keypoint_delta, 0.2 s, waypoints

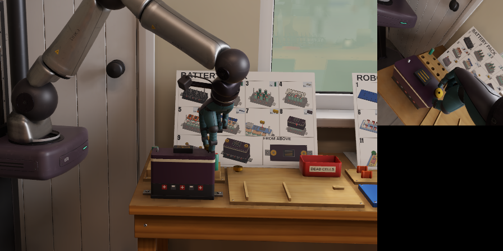R 54 353 1359, 0 100 0, -26 0 97, 19, tips 15 22 124, 15 68 126, 6 44 74, -10 40 66, -21 39 59. Base. Camera 475, 0 22 98, 100 -1 0

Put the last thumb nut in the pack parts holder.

R500500500499500504501500495t500502500i500495500m500500500r500500500l500500499 B500500500
